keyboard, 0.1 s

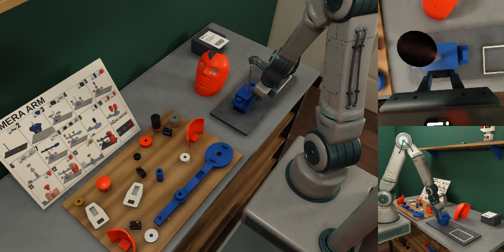R 249 865 819, -21 96 17, 63 0 78, 41. Base. Camera 946, 0 78 63, 100 0 0

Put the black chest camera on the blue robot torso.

> d1 f1 z15
